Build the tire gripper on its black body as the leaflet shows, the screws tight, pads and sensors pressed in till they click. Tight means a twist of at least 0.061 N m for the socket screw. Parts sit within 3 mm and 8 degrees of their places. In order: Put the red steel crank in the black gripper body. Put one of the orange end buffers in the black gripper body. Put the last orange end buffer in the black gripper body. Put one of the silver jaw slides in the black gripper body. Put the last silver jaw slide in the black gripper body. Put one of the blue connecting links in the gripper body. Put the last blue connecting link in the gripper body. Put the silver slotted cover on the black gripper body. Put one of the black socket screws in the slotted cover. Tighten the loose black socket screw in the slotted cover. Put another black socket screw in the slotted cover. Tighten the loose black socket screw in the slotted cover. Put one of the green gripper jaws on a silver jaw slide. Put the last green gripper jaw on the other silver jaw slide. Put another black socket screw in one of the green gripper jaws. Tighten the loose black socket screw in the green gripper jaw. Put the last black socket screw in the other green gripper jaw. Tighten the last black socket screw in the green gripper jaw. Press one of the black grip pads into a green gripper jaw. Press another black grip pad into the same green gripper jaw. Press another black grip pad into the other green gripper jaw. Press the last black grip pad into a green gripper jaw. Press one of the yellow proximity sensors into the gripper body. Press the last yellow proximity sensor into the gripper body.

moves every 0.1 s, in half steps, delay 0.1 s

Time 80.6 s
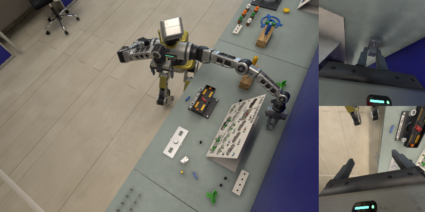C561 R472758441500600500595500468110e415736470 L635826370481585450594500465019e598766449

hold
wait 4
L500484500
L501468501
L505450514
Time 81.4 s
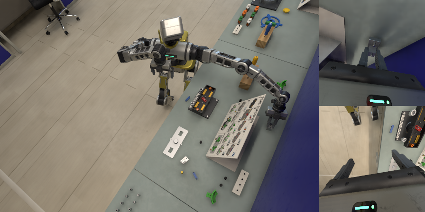C561 R472758440500600500595500468110e415736470 L635824370481585451593501465020e598765449

L514444533
L516444545e512450540
L512450551500502500500
L505456555500506500500
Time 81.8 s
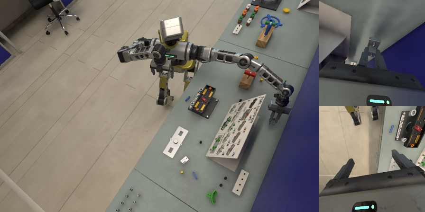C561 R472758440500600500595500468110e415736470 L638814377481585451593501464020e600754458

L500460562500510500500
L487466569500528500500
L470468574500552500500
L456472579500566500500
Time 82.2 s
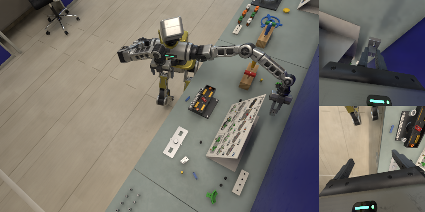C561 R472758441500600500595500468110e415736470 L636806391473585454587500450020e602747469

L447476578500572500500
L444478578500572500500
L443480577501572499500
L443480577500572500500
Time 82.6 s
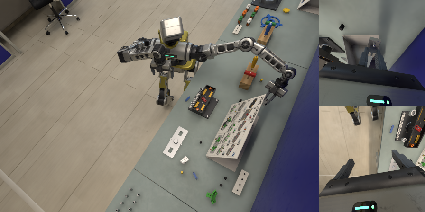C561 R472758440500600500595500468110e415736470 L626801407454585472551500414020e603743476

L446480577500572500500
L444480575500572500500
L442482573500572500500
L436484567501572501500
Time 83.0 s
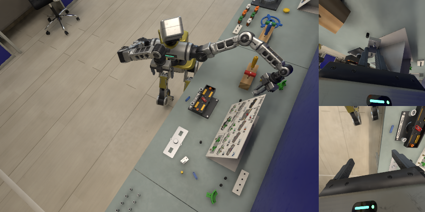C561 R472758440500600500595500468110e415736470 L614798424447585499502500400020e601737483

L431486558501572501500
L424488545500572500500
L421490535500572500500
L418494523500570500500
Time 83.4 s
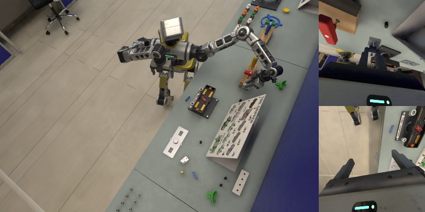C561 R472758441500600500595500468110e415736470 L599795435454585526451500413020e598732487

L420500514500570500500
L421502505500570500500e488490473
L419502501501570501500
L419502498501568501500
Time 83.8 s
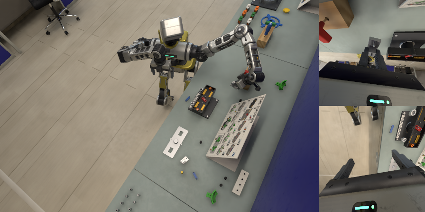C561 R472758441500600500595500468110e415736470 L582795438473585545414500449020e595730482

L421504497500568500500
L422504495499568501500
L422504495500568503500
L422506492501568501500e457484442
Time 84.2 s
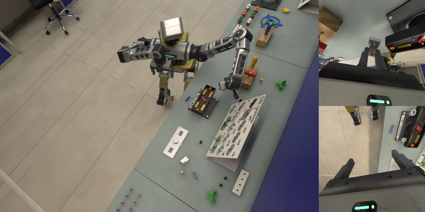C561 R472758440500600500595500468110e415736470 L565796437499585553400500498020e591729471

L424508491500568500500e445478440
L428514493499564501500e449486444
L439520493500554503500e464504446
L459526494501534501500e478512458
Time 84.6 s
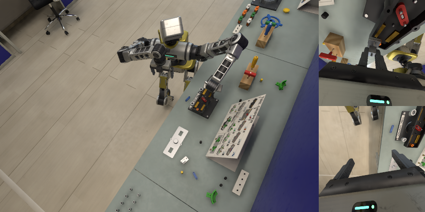C561 R472758441500600500595500468110e415736470 L550799436525585547411500546020e581727458

L478528496500516500500
L490518498
hold
hold
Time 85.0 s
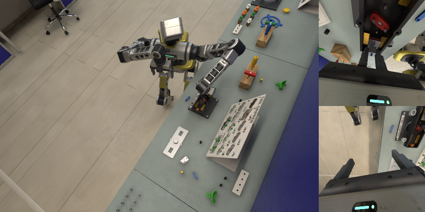C561 R472758441500600500595500468110e415736470 L545803435530585544417500556020e579728455

hold
hold
L499502499e507508496
L499504499500498500500e510514493
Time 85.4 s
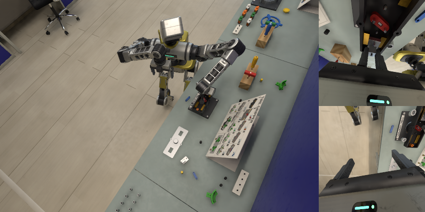C561 R472758441500600500595500468110e415736470 L545803435529585544417500556020e579729454

L500506500e512516492
L500508500e510514493
L500510500
L500510500
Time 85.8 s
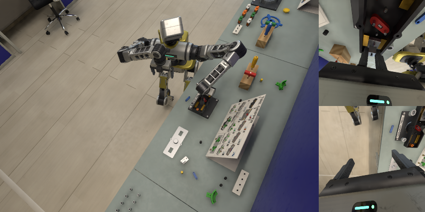C561 R472758440500600500595500468110e415736470 L545805435529585544417500555020e581731453

L500506500
hold
hold
hold
L500504500
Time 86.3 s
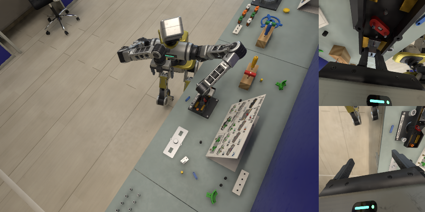C561 R472758440500600500595500468110e415736470 L545806435529585544417500555020e581732452

L500508500
L500506500
hold
hold
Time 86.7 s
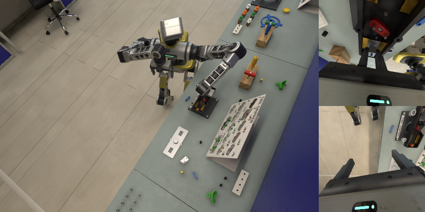C561 R472758441500600500595500468110e415736470 L545807435530585544417500555020e581732452

L500504500500500503515
L500504500499500501506
hold
L500500500500500500500
hold
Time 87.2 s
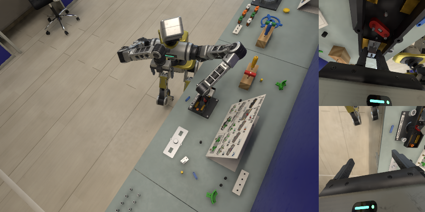C561 R472758441500600500595500468110e415736470 L545808435529585544417500555026e581732452

hold
L500484500
L500466500
L500458500
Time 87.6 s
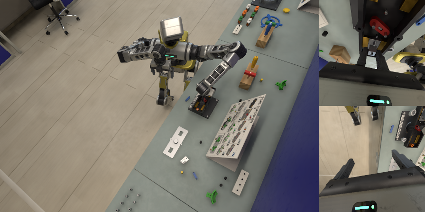C561 R472758440500600500595500468110e415736470 L545804435529585544417500555026e581731453

L500460500
L500468500
L500476500
L500492500
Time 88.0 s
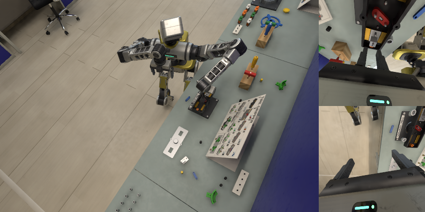C561 R472758441500600500595500468110e415736470 L545797435529585544417500555026e581729456

L500502500
L500506500
hold
hold
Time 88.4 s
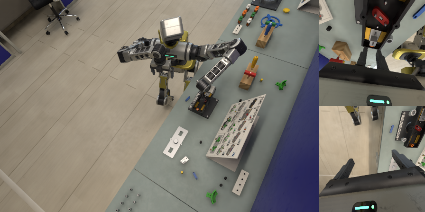C561 R472758441500600500595500468110e415736470 L545798435529585544417500555026e581729456

hold
B500500496
B500500484
B500500467
R497500500 L497500500 B500500451
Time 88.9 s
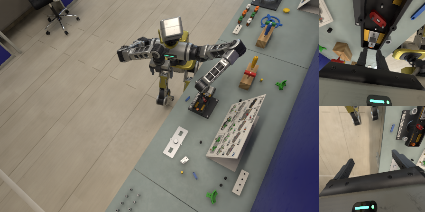C561 R468758441500600500593500464110e413736474 L541798432531585543419500559026e578729451

B500500439
B500500434
R499500501 B500500434
L500500500 B500500439
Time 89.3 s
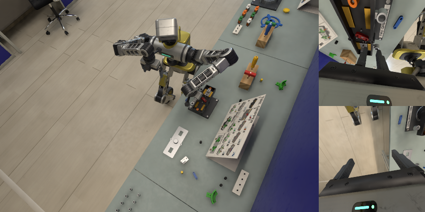C561 R453758447500600500585500447110e404736490 L523798425539585536432500573026e562729436

B500500449
B500500463
R501500499 B500500481
L503500500 B502500495
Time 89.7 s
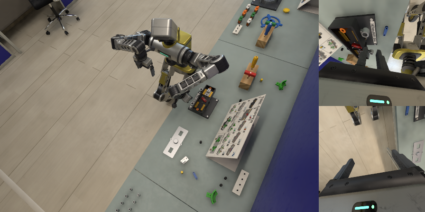C561 R444758452500600500578500437110e401736500 L511798422543585531441500581026e552729428

R503500497 B508500501
B517500501
B526500500
B534500499
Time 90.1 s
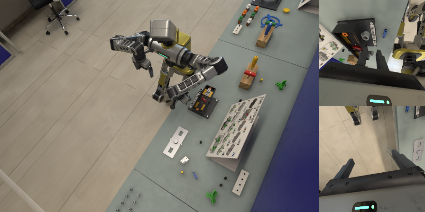C561 R441758447500600500578500437110e397736494 L508797417542585531441500580026e548729424

B541500499
B548500500
B554500500
B559500500
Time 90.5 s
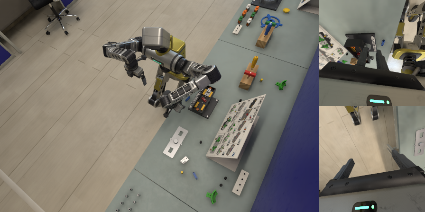C561 R428758431500600500578500437110e385736479 L495798401542585531441500581026e536729408

B563500500
B567500500
B570500499
B571500499
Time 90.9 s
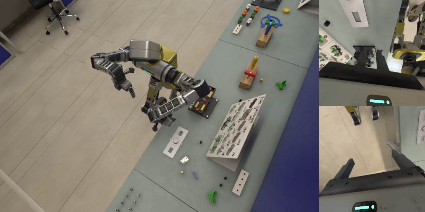C561 R410758409500600500578500437110e367736457 L477798379542585531441500581026e518729386

B572500500
R501500501 B571500500
B569500500
B567500500
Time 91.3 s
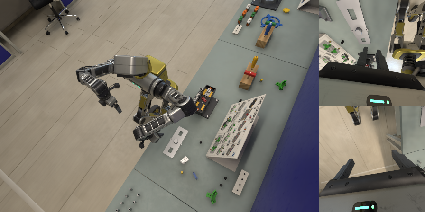C561 R391758386500600500578500437110e348736433 L458798355543585531441500581026e499729362

B563500500
B559500500
B553500500
B547500500
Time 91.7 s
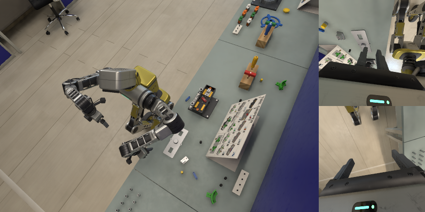C561 R375758366500600500578500437110e332736413 L441798335543585531441500581026e482729342

B540500499
B533500499
B525500500
B516500500
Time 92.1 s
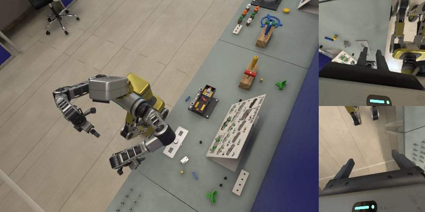C561 R365758354500600500578500437110e322736402 L432798323543585531441500581026e473729330

B508500500
B502500504
B499500512
B499500522
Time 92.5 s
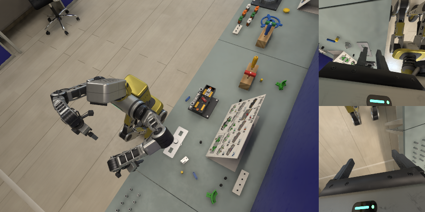C561 R365758352500600500579500438110e322736399 L432798323542585532440500580026e473729330

B500500533
L501500499 B501500543
R501500499 L503500500 B501500552
B500500559
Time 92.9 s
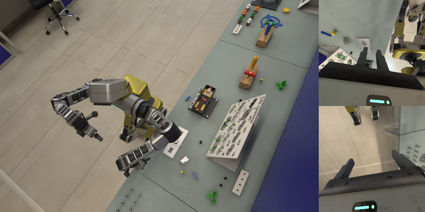C561 R374758347500600500586500448110e325736389 L445798326538585537431500572026e484729338

B500500566
L500500500500498500500 B500500572
L500500500 B500500577
B500500579
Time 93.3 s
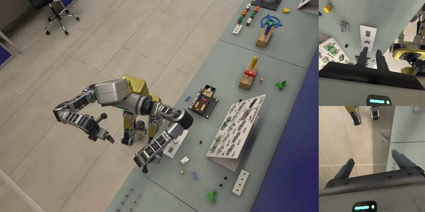C561 R391758341500600500594500467110e335736372 L465798335529585544416500555026e501729356

B500500581
R500500500 B500500581
B500500579
B500500576
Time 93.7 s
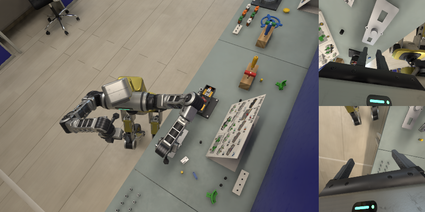C561 R412758339500600500600500491110e350736355 L485798351517585550406500533026e515729380

B500500572
B500500566
B500500559
B500500551
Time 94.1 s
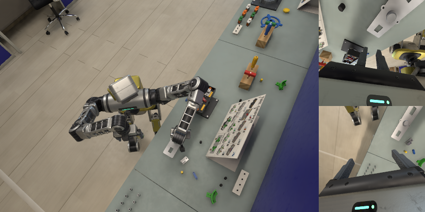C561 R429758341500600500599500511110e365736344 L498798367507585552401500514026e522729401

B500500542
B500500532
L499500499 B500500522
R497500500 L499500499500502500500 B500500511
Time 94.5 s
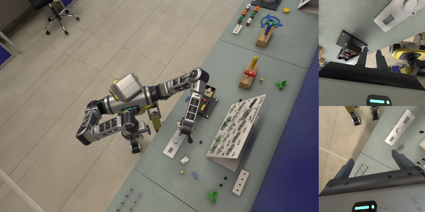C561 R437758343500600500598500521110e373736340 L503798376502585553400500504026e523729413

B505500503
L499500499 B518500500
B531500500
B536500500
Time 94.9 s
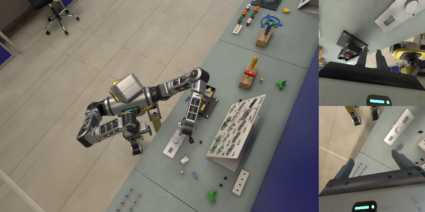C561 R439758337500600500598500522110e375736333 L504797370502585552400500504026e525729406

B529500500
B514500500
B502500504
B498500511
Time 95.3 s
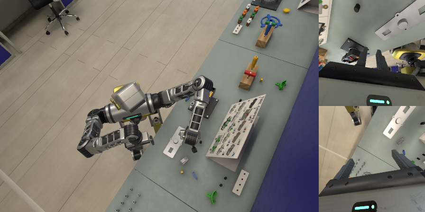C561 R441758329500600500598500522110e377736325 L506798363502585553400500504026e526729399

B499500520
B500500528
R501500499 L501500501 B500500535
B500500542
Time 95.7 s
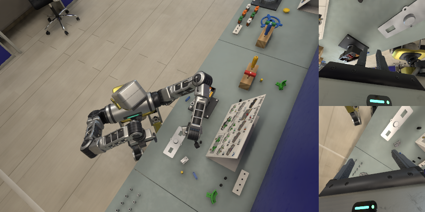C561 R447758332500600500596500529110e384736323 L510798370498585553400500496026e527729408

B500500550
B500500556
R501500501 B500500562
B500500567
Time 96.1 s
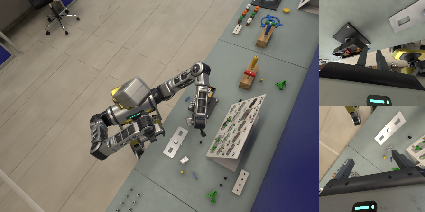C561 R459758339500600500590500544110e398736319 L515798387489585552402500480026e526729427

L501500501 B500500572
B500500576
B500500579
B500500582
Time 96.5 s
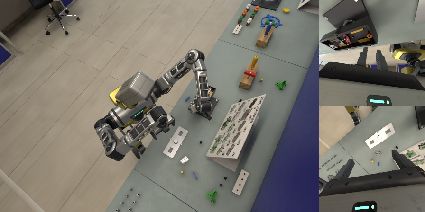C561 R474758351500600500577500563110e419736318 L518798410478585548409500458026e519729452

L500500500500498500500 B500500583
B500500584
B500500584
B500500584
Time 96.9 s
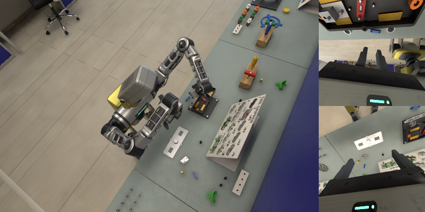C561 R487758368500600500559500581110e442736323 L515798436466585540423500436026e506729477

B500500582
B500500579
B500500576
B500500573
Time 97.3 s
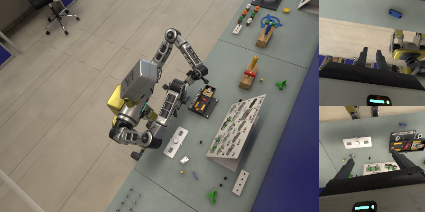C561 R495758386500600500538500592110e462736332 L506798459458585531440500420026e487729497

B500500568
B500500563
B500500557
B500500551
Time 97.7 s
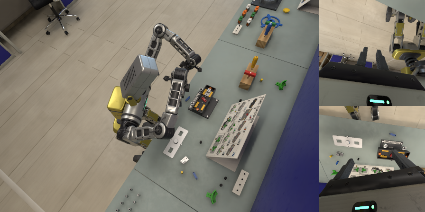C561 R498758403500600500520500598110e476736343 L495798476452585522457500410026e469729509

B500500543
L500500497 B500500536
B500500529
L501500499500502500500 B500500521
